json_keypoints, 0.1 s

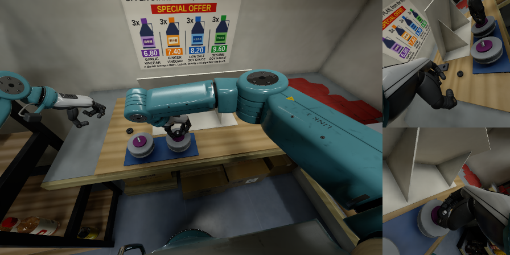R 473 -17 103, 1 1 -100, 39 -92 0, 24, tips 15 26 124, 24 66 125, 6 65 125. L 550 292 143, 0 0 -100, -64 77 0, 18, tips 17 -23 107, 17 -70 108, 6 -43 74. Base. Camera 129 -13 526, 65 -11 -75, -16 -99 0
{"right": {"points": [472.3, -17.9, 223.5, 464.4, 3.3, 103.6, 481.7, -37.4, 103.4], "thumb": [14.6, 26.4, 124.1], "index": [23.8, 66.0, 125.1], "middle": [6.5, 65.1, 125.1]}, "left": {"points": [550.0, 292.1, 263.1, 537.7, 307.0, 143.1, 562.5, 277.5, 143.1], "thumb": [17.0, -23.4, 106.8], "index": [17.0, -70.2, 108.0], "middle": [6.4, -43.4, 74.0]}, "base": [0.0, 0.0, 0.000]}

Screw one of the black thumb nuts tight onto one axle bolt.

{"right": {"points": [472.9, -16.8, 222.3, 472.9, 5.0, 102.3, 472.5, -38.8, 102.3], "thumb": [14.6, 25.4, 124.1], "index": [23.8, 67.0, 125.1], "middle": [6.5, 66.1, 125.1]}, "left": {"points": [550.3, 292.1, 262.8, 538.0, 306.9, 142.8, 562.7, 277.5, 142.8], "thumb": [16.5, -22.5, 107.1], "index": [16.6, -71.0, 107.5], "middle": [6.3, -43.5, 73.9]}, "base": [0.1, -0.1, 0.000]}
